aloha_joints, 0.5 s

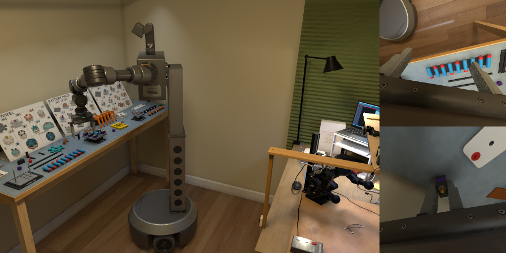R joints 130 117 -139 54 -53 -9 97, 114 -869 45, 12 -27 -96, 91 41 0, 19. L joints 107 52 -124 116 -67 1 93, 450 370 203, 0 0 -100, 85 53 0, 110. Torso joints 885. Base. Camera -3 2101 900, -9 -93 -36, -100 10 0
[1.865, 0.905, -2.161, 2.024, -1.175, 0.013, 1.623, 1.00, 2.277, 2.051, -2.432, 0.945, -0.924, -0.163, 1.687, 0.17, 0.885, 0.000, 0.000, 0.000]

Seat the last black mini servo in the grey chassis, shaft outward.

[1.865, 0.903, -2.160, 2.022, -1.175, 0.014, 1.624, 1.00, 1.973, 2.091, -2.010, 1.431, -1.167, -0.288, 1.851, 0.00, 0.886, 0.000, 0.000, 0.000]
